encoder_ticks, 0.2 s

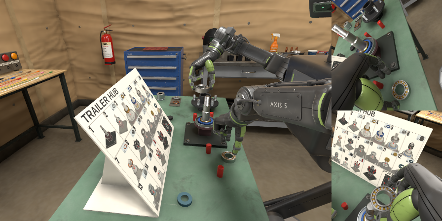R joints 110 52 -85 124 -90 60 -106, 410 -55 203, -11 47 -88, 97 25 2, 33, tips 15 13 124, 15 78 125, 6 45 63, -10 42 56, -22 41 51. L joints -49 125 51 138 104 -34 -1, 312 104 64, 0 0 -100, -28 96 0, 53, tips 15 -13 125, 24 -81 125, 6 -81 126, -10 -40 66, -21 -39 60. Torso joints 322. Base. Camera 428 629 423, 16 -89 -43, -99 -17 -2
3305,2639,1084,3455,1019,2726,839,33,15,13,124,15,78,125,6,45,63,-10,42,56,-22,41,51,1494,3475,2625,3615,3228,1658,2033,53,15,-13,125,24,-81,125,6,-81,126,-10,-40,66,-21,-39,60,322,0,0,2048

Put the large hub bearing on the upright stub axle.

3309,2622,1088,3491,1002,2728,889,18,15,26,123,16,67,124,6,45,62,-10,42,57,-21,41,52,1494,3475,2625,3615,3228,1659,2033,54,15,-12,125,24,-81,125,6,-81,125,-10,-40,66,-21,-39,59,322,0,0,2048
